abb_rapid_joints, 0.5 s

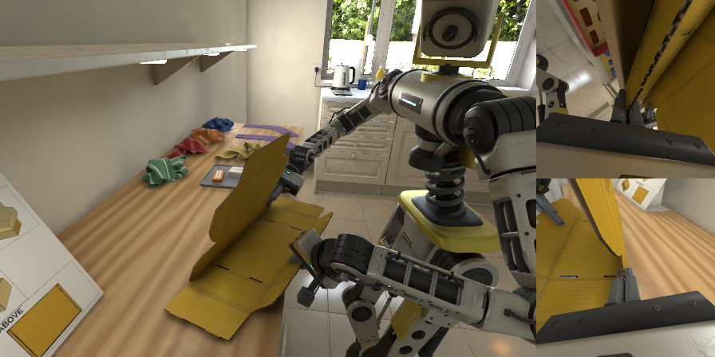R joints 24 56 -58 115 -130 17 -23, 429 -92 52, 54 72 -43, 84 -42 34, 2. L joints -10 37 -6 119 73 -63 67, 367 158 31, 34 -71 -62, 63 -32 71, 3. Torso joints 449. Base. Camera 448 740 487, -2 -92 -40, -100 1 2
T_ROB_R: MoveAbsJ [24.3,55.5,-58.0,115.4,-129.7,16.7,-23.5], vmax, fine, tool0;
T_ROB_R: g_MoveTo 2.4;
T_ROB_L: MoveAbsJ [-10.3,37.2,-5.5,119.4,72.7,-63.1,66.9], vmax, fine, tool0;
T_ROB_L: g_MoveTo 2.7;
Set_torso [449.0];
Set_base [0.0,0.0,0.0];

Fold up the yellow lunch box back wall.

T_ROB_R: MoveAbsJ [42.0,58.7,-75.3,110.4,-92.8,11.9,-40.5], vmax, fine, tool0;
T_ROB_R: g_MoveTo 0.0;
T_ROB_L: MoveAbsJ [-9.8,37.2,-5.9,119.1,73.0,-63.5,67.0], vmax, fine, tool0;
T_ROB_L: g_MoveTo 0.0;
